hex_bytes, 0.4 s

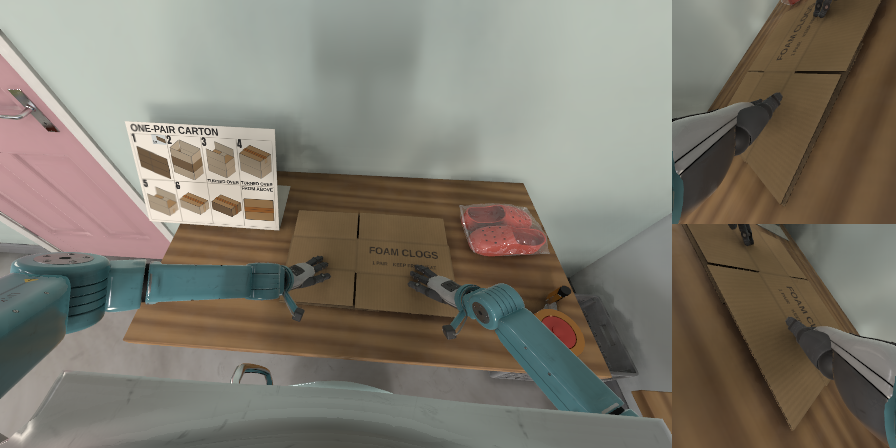R 253 706 251, 3 99 -11, -32 11 94, 30, tips 55 104 75, 26 142 99, 4 156 98. L -89 707 288, -6 99 -11, -51 -13 -85, 31, tips 56 -104 75, 27 -144 97, 3 -156 99. Base. Head 4 54. Camera 1516, 0 81 59, 100 0 0

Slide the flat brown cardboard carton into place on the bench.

7E577C8277F37EA7D4B548008008008048087E58048117F88A988682E8127F77C0AF48008008008008008008077EE7F5800800800800800
